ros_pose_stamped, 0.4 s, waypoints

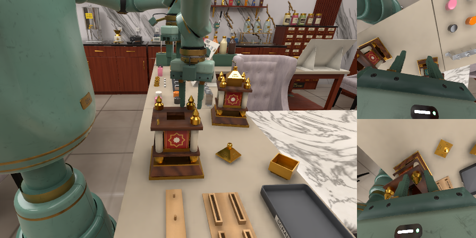R 401 90 173, 1 -1 -100, 94 -34 1, 39. L 364 332 250, 0 0 -100, 57 82 0, 54. Base. Camera 325 -437 386, 7 89 -44, 100 -7 2
right_pose: {position: {x: 0.4006, y: 0.0904, z: 0.1730}, orientation: {x: 0.819, y: 0.574, z: 0.000, w: 0.005}}
right_gripper: {position: 0.0390}
left_pose: {position: {x: 0.3644, y: 0.3322, z: 0.2503}, orientation: {x: 0.301, y: 0.954, z: -0.001, w: 0.000}}
left_gripper: {position: 0.0536}
base: {forward: 0.0000, left: 0.0000, turn_left: 0.000}

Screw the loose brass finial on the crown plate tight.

right_pose: {position: {x: 0.4003, y: 0.0896, z: 0.1736}, orientation: {x: 0.822, y: 0.570, z: 0.004, w: 0.006}}
right_gripper: {position: 0.0330}
left_pose: {position: {x: 0.3644, y: 0.3321, z: 0.2503}, orientation: {x: 0.294, y: 0.956, z: -0.001, w: 0.000}}
base: {forward: 0.0000, left: 0.0002, turn_left: 0.000}
